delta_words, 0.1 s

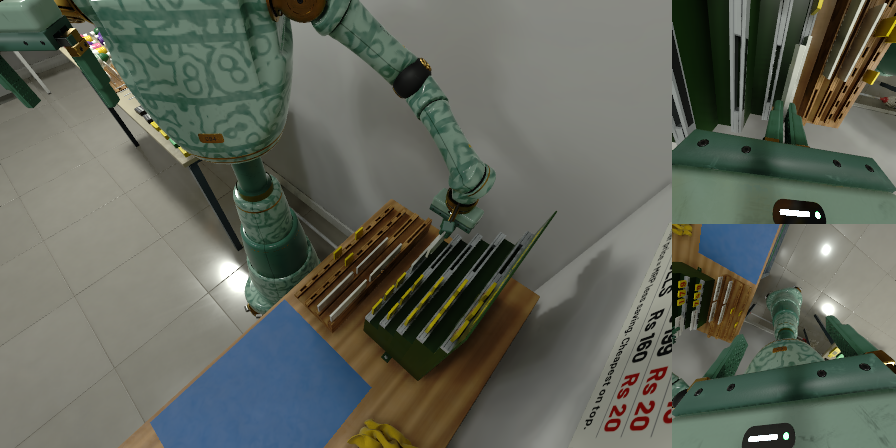R -388 244 400, 0 100 0, -100 0 3, 110. L 271 697 455, 0 100 1, -72 0 69, 5. Base. Camera 959, -3 82 57, 100 3 0

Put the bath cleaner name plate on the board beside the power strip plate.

R right 0 L right 5 down 7 near 24 tipaway 0 close 5 B500500500
